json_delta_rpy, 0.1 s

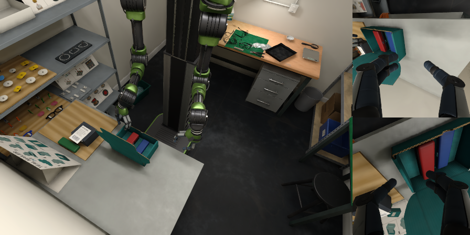R 469 -110 930, 35 16 -92, 20 95 24, 61, tips 0 -40 145, 12 38 146, -12 39 147. L 442 288 1002, 24 -47 -85, 14 88 -45, 54, tips 0 36 145, 12 -35 146, -12 -35 146. Base. Camera 957 467 1979, -55 -24 -80, -47 88 6

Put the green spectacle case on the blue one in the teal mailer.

{"right": {"position": {"x": 8.4, "y": -23.8, "z": 5.6}, "rotation": {"roll": 2.5, "pitch": -3.6, "yaw": -7.6}}}
